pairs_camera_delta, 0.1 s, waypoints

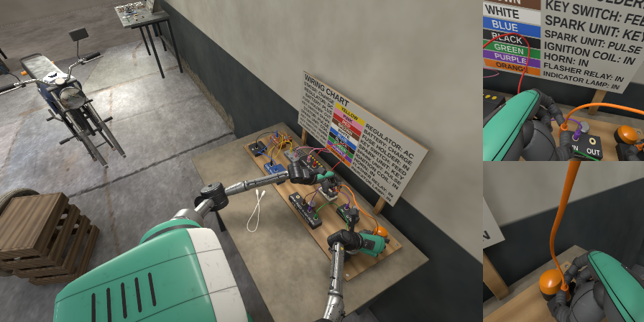R 518 290 969, 48 4 88, 84 27 -47, 0, tips 20 35 105, 19 56 106, 7 45 63, -10 43 56, -22 42 51. L 391 131 1008, 60 78 18, -62 60 -50, 2, tips 18 -34 107, 19 -56 108, 7 -45 63, -10 -42 56, -22 -42 51. Base. Camera 984, -8 -69 -72

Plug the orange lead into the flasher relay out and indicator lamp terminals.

R: position x=-1 y=+9 z=+9 rotation rx=-0.2 ry=-0.3 rz=+0.4 grip=-1 thumb thumb_x=+0 thumb_y=+16 thumb_z=-8 index index_x=+3 index_y=-17 index_z=-12 middle middle_x=+0 middle_y=+0 middle_z=+0 ring ring_x=+0 ring_y=+0 ring_z=+0 little little_x=+0 little_y=+0 little_z=+0 | L: position x=+1 y=+0 z=+0 rotation rx=+0.1 ry=+0.2 rz=+0.0 grip=-2 thumb thumb_x=+1 thumb_y=-18 thumb_z=-10 index index_x=+4 index_y=+19 index_z=-14 middle middle_x=+0 middle_y=+0 middle_z=+0 ring ring_x=+0 ring_y=+0 ring_z=+0 little little_x=+1 little_y=+1 little_z=+1 | base forward=+0 left=+0 turn_left=+0.0
